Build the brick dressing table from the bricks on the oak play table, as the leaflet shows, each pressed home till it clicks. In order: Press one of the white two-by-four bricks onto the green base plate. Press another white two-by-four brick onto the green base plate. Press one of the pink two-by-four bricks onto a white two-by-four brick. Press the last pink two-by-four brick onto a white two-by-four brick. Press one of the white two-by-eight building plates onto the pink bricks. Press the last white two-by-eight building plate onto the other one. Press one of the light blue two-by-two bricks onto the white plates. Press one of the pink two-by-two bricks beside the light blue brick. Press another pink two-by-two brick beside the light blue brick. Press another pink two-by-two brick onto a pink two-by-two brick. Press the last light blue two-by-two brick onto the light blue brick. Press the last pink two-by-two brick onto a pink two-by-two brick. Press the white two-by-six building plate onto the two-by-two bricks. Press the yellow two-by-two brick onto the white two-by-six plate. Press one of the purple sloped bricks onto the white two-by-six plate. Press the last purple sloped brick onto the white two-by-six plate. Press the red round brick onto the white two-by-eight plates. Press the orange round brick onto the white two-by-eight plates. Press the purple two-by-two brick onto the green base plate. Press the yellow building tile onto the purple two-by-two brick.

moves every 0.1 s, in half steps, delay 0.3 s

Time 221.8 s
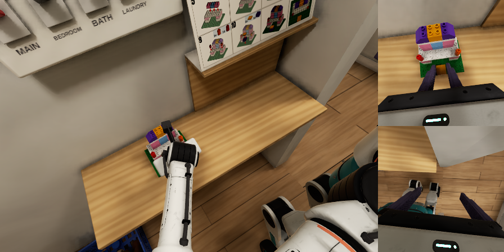C555 R627595363500600500592500539128e697550375 L463655323474587542585500552046e485576222

hold
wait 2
L498492501
L499480496498500501537
L507454481490500495500
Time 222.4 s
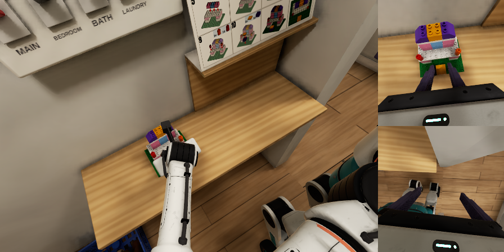C555 R627595363500600501592500540128e697550375 L463655323475587542585499552043e485576222

L518432461479500487500
L532422440467500481500
L544420424460500477500
L549426414459502475500
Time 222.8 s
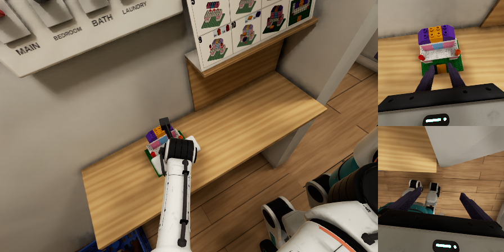C555 R627595363500600500592500540128e697550375 L464647320477590538585500553057e486576221

L548438410461502474500e494504514
L537454428470500482500
L525472453483500491500
L514486477
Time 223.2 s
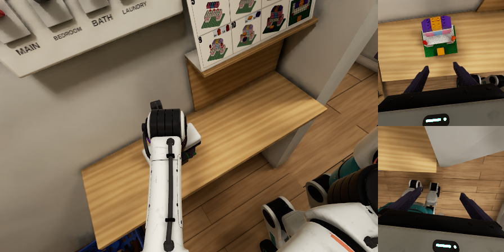C555 R627595363500600500592500540128e697550375 L473630303493599512585500552080e485576222

L506496492495500497500
L501500498498500499500
L500502500
hold
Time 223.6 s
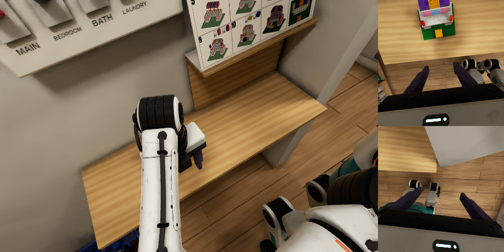C555 R627595363500600501592500540128e697550375 L478625295499600501585500552080e485576222

hold
hold
hold
hold
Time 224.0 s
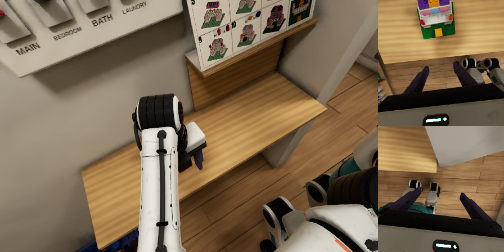C555 R627595363500600500592500540128e697550375 L478625295500600500585500552080e485576222

hold
hold
hold
hold
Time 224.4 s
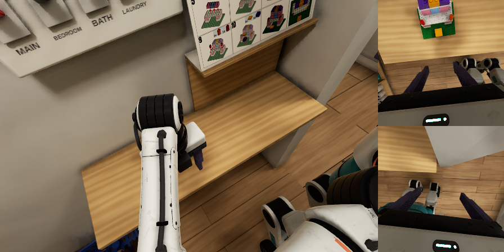C555 R627595363500600500592500540128e697550375 L478625295500600500585500552080e485576222

hold
hold
hold
hold
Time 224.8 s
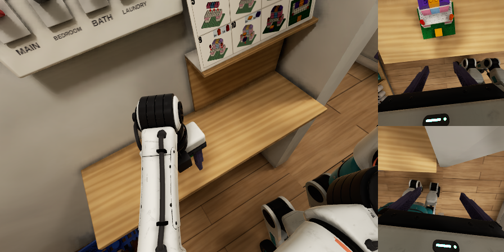C555 R627595363500600500592500540128e697550375 L478625295500600500585500552080e485576222

done
